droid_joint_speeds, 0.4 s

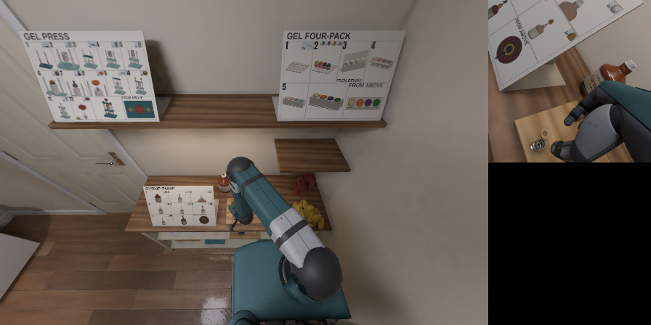R joints -31 83 109 -49 0, 412 227 892, 0 0 -100, 86 51 0, 16, tips 15 25 124, 15 69 126, 7 43 74. Torso joints 966. Base. Camera 16 171 1912, 63 -1 -78, -2 -100 0

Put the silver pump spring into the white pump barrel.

[-0.02, 0.12, -0.04, -0.08, 0.01, 0.84, 0.000, 0.000, 0.000, 0.000, 0.000, 0.000, 0.000, 0.000, 0.000, 0.000, 0.000, 0.000, 0.000]
